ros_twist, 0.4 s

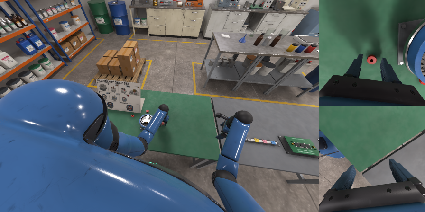R 560 -170 210, 6 6 -100, 100 -2 6, 94. L 485 245 34, 0 0 -100, -7 100 0, 50. Base. Camera 92 38 907, 50 31 -81, 53 -85 0

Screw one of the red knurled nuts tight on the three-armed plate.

right_twist: {linear: {x: 0.000, y: 0.000, z: 0.000}, angular: {x: 0.00, y: 0.00, z: 0.00}}
right_gripper: {position: 0.094}
left_twist: {linear: {x: 0.004, y: 0.001, z: -0.040}, angular: {x: 0.00, y: 0.01, z: 0.00}}
left_gripper: {position: 0.022}
cmd_vel: {linear: {x: 0.000, y: 0.000}, angular: {z: 0.000}}
